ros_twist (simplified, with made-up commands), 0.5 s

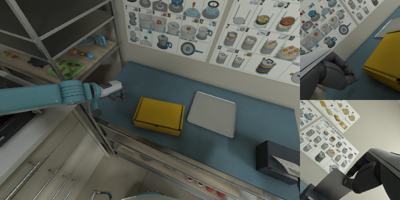R 192 -453 150, 79 -38 -47, 43 -21 88, 0, tips 16 41 123, 16 54 124, 7 45 64. L 504 122 132, 17 -23 -96, -75 60 -27, 0, tips 13 -49 121, 21 -46 124, 5 -50 125. Base. Head 0 52. Camera 117 0 621, 62 0 -79, 0 -100 0

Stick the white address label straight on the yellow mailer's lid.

right_twist: {linear: {x: 0.001, y: 0.005, z: 0.018}, angular: {x: 0.00, y: -0.01, z: 0.00}}
right_gripper: {position: 0.000}
right_thumb: {thumb_x: 0.000, thumb_y: 0.000, thumb_z: 0.000}
right_index: {index_x: 0.000, index_y: 0.000, index_z: 0.000}
right_middle: {middle_x: 0.000, middle_y: 0.000, middle_z: 0.000}
left_twist: {linear: {x: 0.000, y: 0.000, z: 0.000}, angular: {x: 0.00, y: 0.00, z: 0.00}}
left_gripper: {position: 0.000}
left_thumb: {thumb_x: 0.000, thumb_y: 0.000, thumb_z: 0.000}
left_index: {index_x: 0.000, index_y: 0.000, index_z: 0.000}
left_middle: {middle_x: 0.000, middle_y: 0.000, middle_z: 0.000}
cmd_vel: {linear: {x: 0.000, y: 0.000}, angular: {z: 0.000}}
head: {pan: 0.00, tilt: 0.00}
